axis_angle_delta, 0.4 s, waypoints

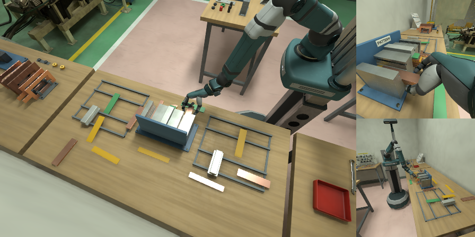R 529 413 80, 4 66 -75, 100 -5 2, 28, tips 15 17 124, 15 76 125, 7 44 74. Base. Camera 411 883 842, 18 -47 -87, -94 -35 -1

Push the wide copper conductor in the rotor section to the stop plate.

position: -2.2 -5.3 0.1; rotation: 0.02 0.00 -1.00 2.7; gripper: 2.8; thumb: 0.0 0.0 0.0; index: 0.0 0.1 0.0; middle: 0.0 0.0 0.0
base: 0.0 0.0 0.0
